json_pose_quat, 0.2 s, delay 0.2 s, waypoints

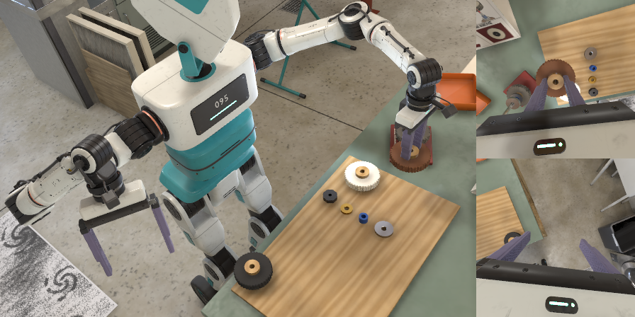R 368 -442 340, 31 -14 -94, -42 -91 0, 128. L 568 296 196, 0 0 -100, 0 -100 0, 41. Camera 982 -548 1166, -57 39 -72, 68 72 -15
{"right": {"position": [0.368, -0.442, 0.340], "rotation": [0.037, 0.962, -0.211, 0.170], "gripper": 0.128}, "left": {"position": [0.568, 0.296, 0.196], "rotation": [0.000, -1.000, 0.001, 0.002], "gripper": 0.041}}

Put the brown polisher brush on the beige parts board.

{"right": {"rotation": [0.035, 0.963, -0.209, 0.168]}, "left": {"position": [0.577, 0.276, 0.159], "rotation": [-0.001, -1.000, -0.006, 0.001], "gripper": 0.033}}
